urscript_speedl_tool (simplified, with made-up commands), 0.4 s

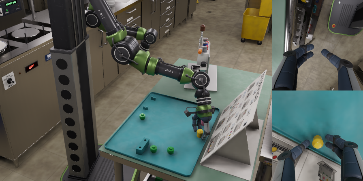R 282 848 1055, -1 100 4, -24 -4 97, 42, tips 0 -30 145, 12 29 146, -12 29 147. L 59 862 1662, 19 98 -4, -96 19 20, 20, tips 0 19 145, 12 -18 147, -12 -18 147. Base. Camera 1772, 0 51 86, 100 0 0

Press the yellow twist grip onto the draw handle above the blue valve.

right: speedl(in_tool([0.000, 0.000, 0.000, 0.00, 0.00, 0.00]), a=5)
right: rq_move(194)
right: set_thumb([0.000, 0.018, 0.000])
right: set_index([0.000, -0.014, 0.000])
right: set_middle([0.000, -0.017, 0.000])
left: speedl(in_tool([0.000, 0.000, 0.000, 0.00, 0.00, 0.00]), a=5)
left: rq_move(213)
left: set_thumb([0.000, 0.000, 0.000])
left: set_index([0.000, 0.000, 0.000])
left: set_middle([0.000, 0.000, 0.000])
set_base([0.000, 0.000, 0.000])
